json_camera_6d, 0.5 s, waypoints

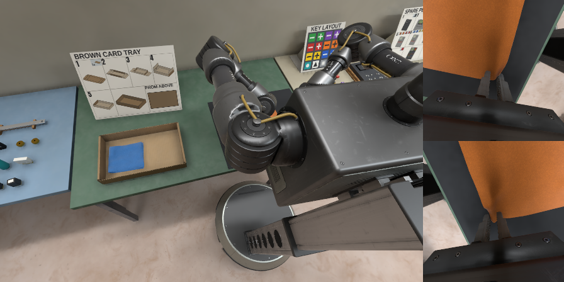R 375 -15 952, -5 47 88, -27 -86 44, 16. L 155 36 913, -5 47 88, 25 86 -44, 16. Base. Camera 1606, 4 -48 -88
{"right": {"position": [0.375, -0.015, 0.952], "rotation": [-0.962, 0.215, -0.168, -0.268, -0.857, 0.440], "gripper": 0.016}, "left": {"position": [0.155, 0.036, 0.913], "rotation": [0.968, -0.198, 0.154, 0.247, 0.862, -0.443], "gripper": 0.016}, "base": [0.000, 0.000, 0.000]}

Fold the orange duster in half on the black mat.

{"right": {"position": [0.374, -0.020, 0.957], "rotation": [-0.962, 0.216, -0.169, -0.270, -0.854, 0.444], "gripper": 0.010}, "left": {"position": [0.153, 0.030, 0.918], "rotation": [0.968, -0.198, 0.154, 0.247, 0.859, -0.449], "gripper": 0.008}, "base": [0.000, 0.000, 0.000]}
